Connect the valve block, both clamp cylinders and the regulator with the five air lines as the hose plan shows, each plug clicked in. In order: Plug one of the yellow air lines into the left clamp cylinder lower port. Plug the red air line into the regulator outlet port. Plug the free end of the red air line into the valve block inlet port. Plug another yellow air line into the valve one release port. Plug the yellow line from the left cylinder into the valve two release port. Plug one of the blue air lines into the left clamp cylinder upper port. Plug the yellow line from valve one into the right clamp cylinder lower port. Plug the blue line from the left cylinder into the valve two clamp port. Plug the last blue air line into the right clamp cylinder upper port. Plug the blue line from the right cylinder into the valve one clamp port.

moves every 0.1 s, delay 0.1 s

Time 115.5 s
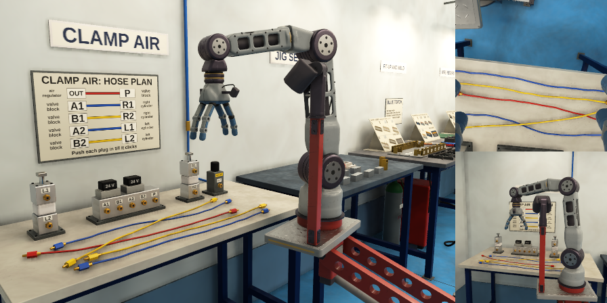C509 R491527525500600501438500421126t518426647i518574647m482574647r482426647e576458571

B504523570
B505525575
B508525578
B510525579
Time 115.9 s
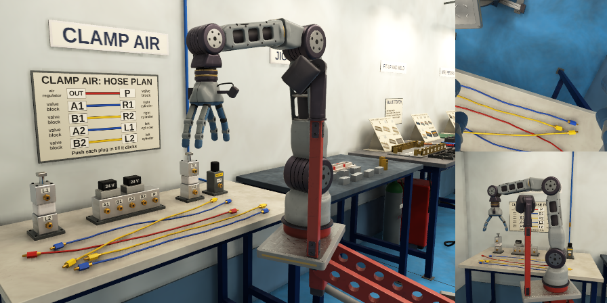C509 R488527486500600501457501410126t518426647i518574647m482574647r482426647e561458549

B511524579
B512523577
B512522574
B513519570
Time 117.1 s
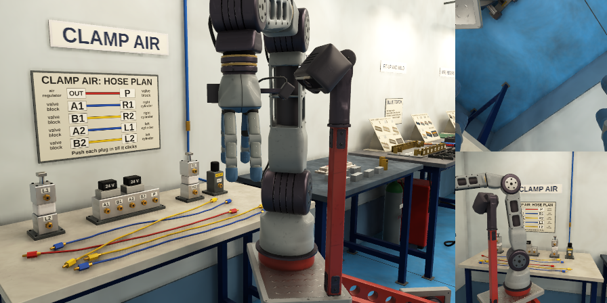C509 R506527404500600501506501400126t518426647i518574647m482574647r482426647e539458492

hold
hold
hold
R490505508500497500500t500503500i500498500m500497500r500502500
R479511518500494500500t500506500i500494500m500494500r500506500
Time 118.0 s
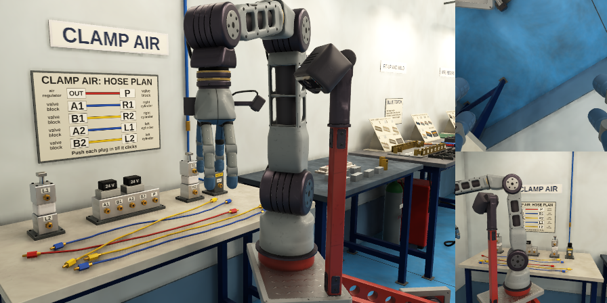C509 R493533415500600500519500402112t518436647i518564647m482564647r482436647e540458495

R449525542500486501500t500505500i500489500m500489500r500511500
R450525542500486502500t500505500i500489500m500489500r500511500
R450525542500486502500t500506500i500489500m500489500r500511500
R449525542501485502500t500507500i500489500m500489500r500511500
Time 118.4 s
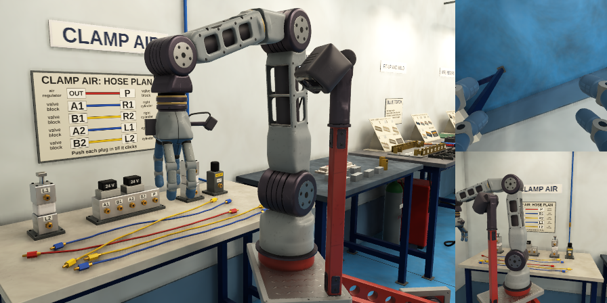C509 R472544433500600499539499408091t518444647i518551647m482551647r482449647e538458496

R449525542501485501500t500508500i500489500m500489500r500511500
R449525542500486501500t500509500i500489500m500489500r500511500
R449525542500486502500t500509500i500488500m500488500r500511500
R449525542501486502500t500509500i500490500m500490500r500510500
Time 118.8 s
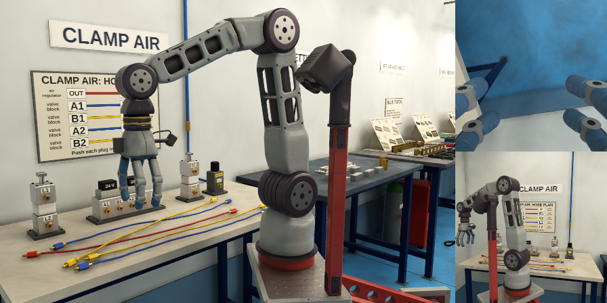C509 R450555451500600498558499419068t518454647i518538647m482538647r482462647e529459493

R449525542501486502500t500509500i500495500m500495500r500505500
R449525542500485501500t500509500i500496500m500496500r500504500
R449524542500485501500t500505500
R448525541500486502500t500506500
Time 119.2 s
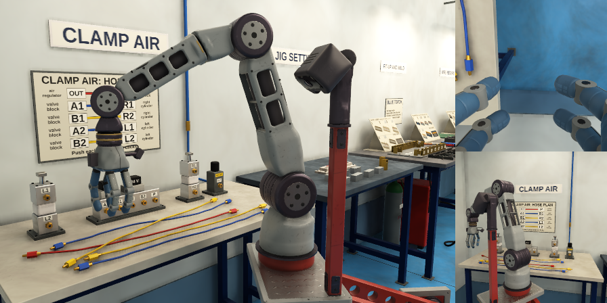C509 R429565469499600498574499433048t518465647i518530647m482530647r482470647e512463492

R449526541501486502500t500504499i500495499m500495499r500505499
R451527540501486501500t500511498i500485496m500485496r500515496
R456530536500488501500t500502500i500501500m500501500r500500499
R463533530500490501500r500496501
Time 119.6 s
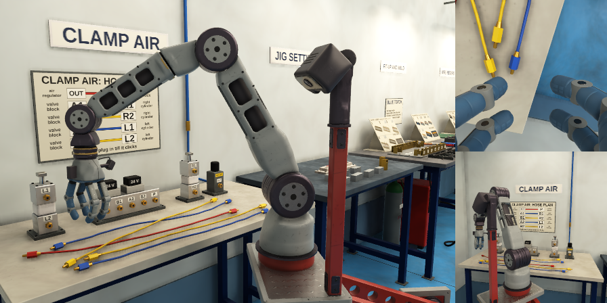C509 R407576487499600497587499451035t518472646i518523646m482523646r482476646e491471496

R473535521501493501500
R483535513501495501500r500496501
R492530506i500501500m500501500
R497523502
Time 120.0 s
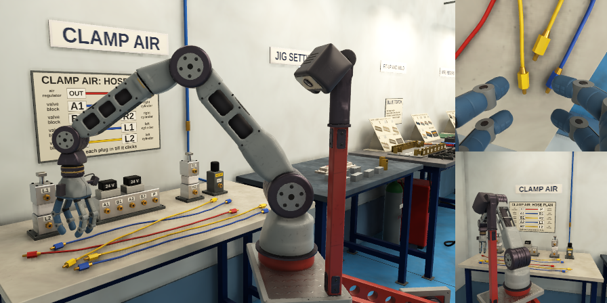C509 R395591497499600497592499461039t518472647i518527647m482527647r482473647e477480500

R499512500
hold
hold
hold
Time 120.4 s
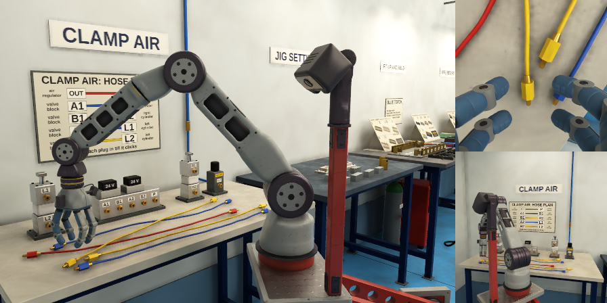C509 R394597498499600497592500461039t518472647i518528647m482528647r482472647e474483500

R500509502499500500500t500502500i500498500m500498500r500502500
R499519504t500506500i500495500m500495500r500505500
R498525504i500495500m500495500r500505500
R499523503t500505498i500493498m500493498r500507498
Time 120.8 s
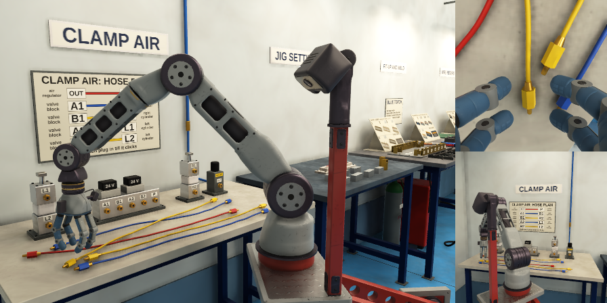C509 R394602499499600496592500461033t518476647i518525647m482525647r482475647e472484500

R499516502t500514495i500479493m500479493r500521493
R499507501t500500501i500499500m500499500r500501500
R498503501t500497502
R497503501
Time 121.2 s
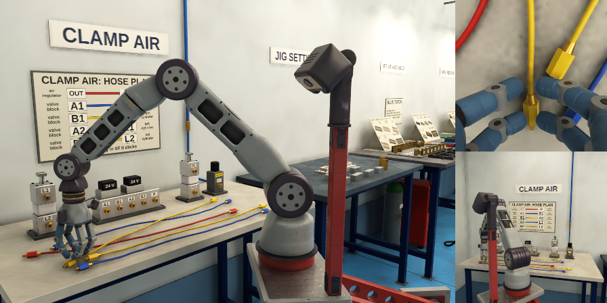C509 R394608500499600496592500461015t518483645i518514644m482514644r482485644e469487501

R496502501t500497500
R496501502i500503501
R496501502
R497503501
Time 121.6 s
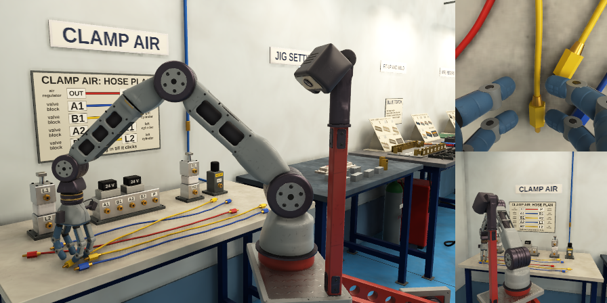C509 R392609500499600496592500461027t518478646i518521647m482521646r482479646e468489501

R498504501
R499504501
Rm500501500
hold
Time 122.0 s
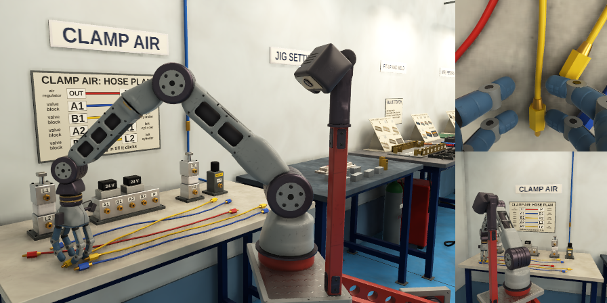C509 R391610501499600496592500461027t518478646i518521647m482521646r482479646e466490501

hold
hold
R500502500t500503500i500497500m500497500r500503500
R500503500t500504500i500495500m500495500r500504500
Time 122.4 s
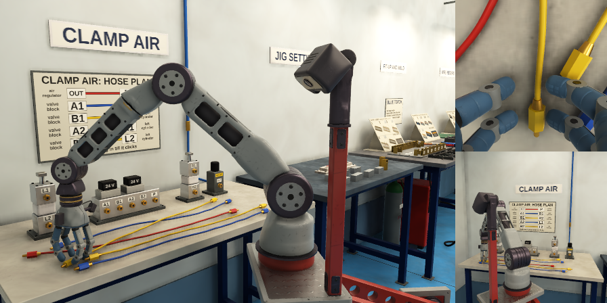C509 R391611501499600496592500461027t518478646i518521647m482522646r482479646e466490501

R500503500t500504500i500495500r500504500
Rt500504500i500495500m500495500r500504500
Rt500504500i500495500m500495500r500504500
Rt500504500i500495500m500495500r500504500
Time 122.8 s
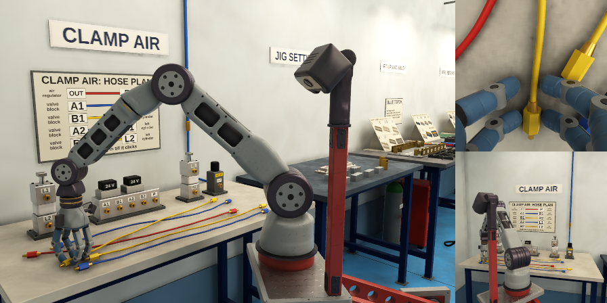C509 R391612501499600496592500461016t518483646i518516647m482517646r482483646e466490501

Rt500504500i500495500m500499500r500502500
Rt500504500i500495500m500501500r500499500
Rt500504501i500495500
Rt500504501i500494500
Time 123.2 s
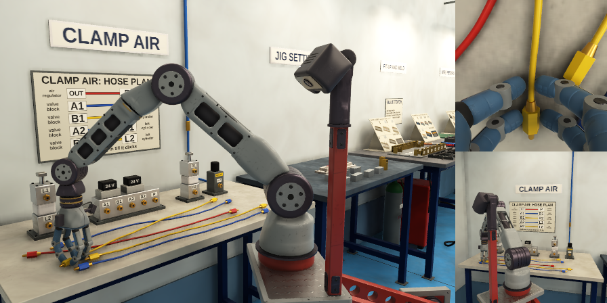C509 R391611501499600496592500461006t518488646i518511647m482516647r482483647e466490501

Rt500505500i500494500r500501500
Rt500506499i500493499
Rt500507499i500491499
Rt500510496i500486494m500489496r500511496
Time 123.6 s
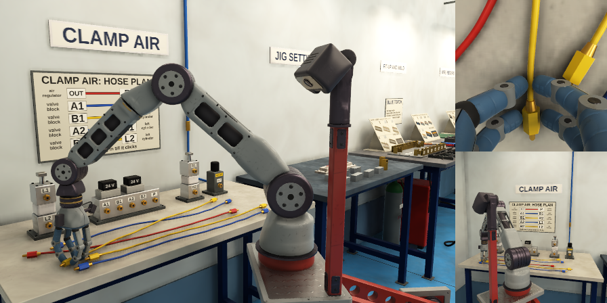C509 R391611501499600496592500461003t518490648i518509648m482517647r482483647e466490501

Rt500524487i500467480m500470485r500530485
Rt500535476i500453462m500456470r500544470
Rt500538473i500450458m500454467r500545467
Ri500451458
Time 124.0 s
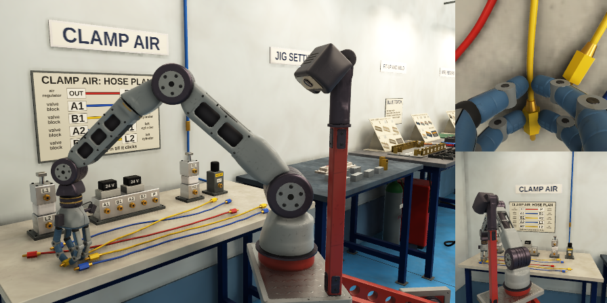C509 R391611501499600496592500461001t518491648i518508648m482513646r482487646e466490501

hold
R500500500
R500493500
R500482500
R499466502500503501500
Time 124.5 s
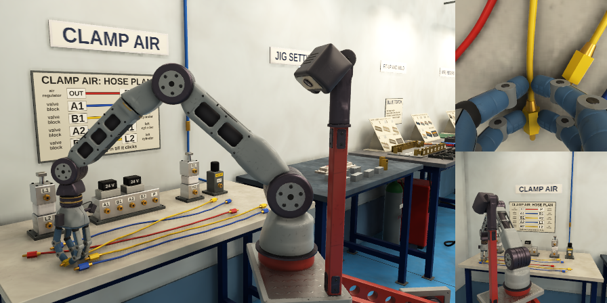C509 R391610501499600496592500461001t518491648i518508648m482513646r482487646e466490501

R496456504500510500500
R491460511500523500500
R487472517500534499500
R486484519500539499500
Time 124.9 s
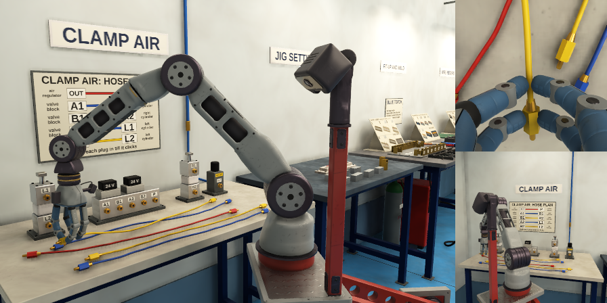C509 R389594503497600497584500446001t518491648i518508648m482513646r482487646e472484502

R485494519500541499500
R485500519500541499500
R485501519500541499500
R485500519500541499500
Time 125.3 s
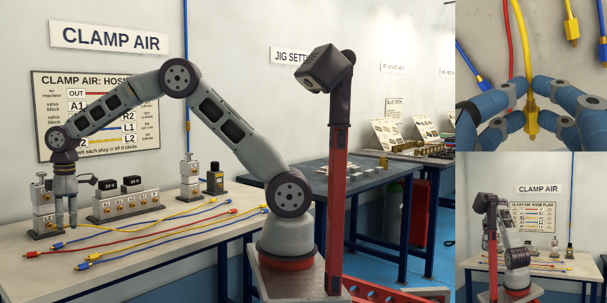C509 R383590512497600498538500408001t518491648i518508648m482513646r482487646e469487506

R484501520500541498500
R484501520500541498500
R484502520500540499500
R484505520500538500500
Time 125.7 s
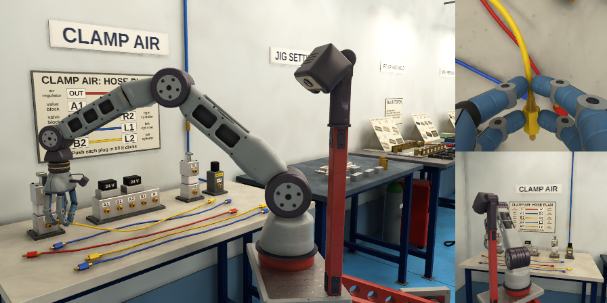C509 R376590520499600500477500403001t518491648i518508648m482513646r482487646e464493510

R484512520500535499500
R484520519499528499500
R485526518500519500500
R488524513500510501500
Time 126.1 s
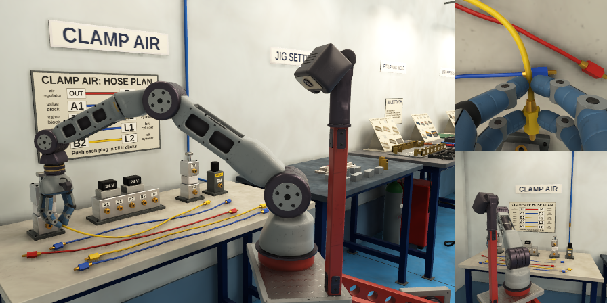C509 R369595529501600499432500426001t518491648i518508648m482513646r482487646e457503514

R492519508500504501500
R496510505
hold
hold
